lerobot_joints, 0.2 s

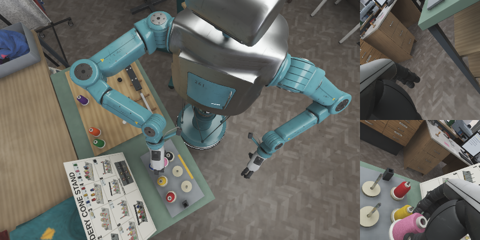R joints 94 34 -102 117 47 -66 76, 469 -68 176, -1 0 -100, 95 32 0, 29, tips 15 24 124, 22 69 125, 4 68 125. L joints -31 52 -8 128 7 -48 48, 295 325 -14, 0 0 -100, -100 0 0, 96, tips 15 12 123, 21 -106 124, 4 -106 125. Torso joints 359. Base. Camera 477 44 928, -27 -15 -95, -41 91 -3
{"right_j1.pos": 94.2, "right_j2.pos": 33.5, "right_j3.pos": -102.3, "right_j4.pos": 116.7, "right_j5.pos": 47.2, "right_j6.pos": -66.3, "right_j7.pos": 76.5, "right_grip.pos": 31, "right_thumb_x.pos": 15.3, "right_thumb_y.pos": 24.2, "right_thumb_z.pos": 124.1, "right_index_x.pos": 21.6, "right_index_y.pos": 68.8, "right_index_z.pos": 125.3, "right_middle_x.pos": 3.6, "right_middle_y.pos": 68.3, "right_middle_z.pos": 124.8, "left_j1.pos": -31.4, "left_j2.pos": 52.1, "left_j3.pos": -8.1, "left_j4.pos": 127.6, "left_j5.pos": 6.7, "left_j6.pos": -47.9, "left_j7.pos": 47.9, "left_grip.pos": 100, "left_thumb_x.pos": 15.2, "left_thumb_y.pos": 11.9, "left_thumb_z.pos": 123.1, "left_index_x.pos": 21.2, "left_index_y.pos": -105.6, "left_index_z.pos": 124.3, "left_middle_x.pos": 4.1, "left_middle_y.pos": -106.2, "left_middle_z.pos": 125.3, "t1.pos": 358.7, "forward.pos": 0.0, "left.pos": 0.0, "turn_left.pos": 0.0}

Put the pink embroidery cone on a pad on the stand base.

{"right_j1.pos": 94.4, "right_j2.pos": 23.5, "right_j3.pos": -100.7, "right_j4.pos": 110.0, "right_j5.pos": 48.9, "right_j6.pos": -68.8, "right_j7.pos": 78.5, "right_grip.pos": 15, "right_thumb_x.pos": 16.1, "right_thumb_y.pos": 36.0, "right_thumb_z.pos": 121.4, "right_index_x.pos": 21.0, "right_index_y.pos": 60.3, "right_index_z.pos": 123.3, "right_middle_x.pos": 3.8, "right_middle_y.pos": 64.6, "right_middle_z.pos": 123.8, "left_j1.pos": -31.5, "left_j2.pos": 52.2, "left_j3.pos": -8.0, "left_j4.pos": 127.7, "left_j5.pos": 6.8, "left_j6.pos": -47.9, "left_j7.pos": 47.9, "left_grip.pos": 100, "left_thumb_x.pos": 15.2, "left_thumb_y.pos": 11.9, "left_thumb_z.pos": 123.1, "left_index_x.pos": 21.2, "left_index_y.pos": -105.6, "left_index_z.pos": 124.3, "left_middle_x.pos": 4.1, "left_middle_y.pos": -106.1, "left_middle_z.pos": 125.3, "t1.pos": 357.9, "forward.pos": -0.1, "left.pos": 0.2, "turn_left.pos": 0.0}
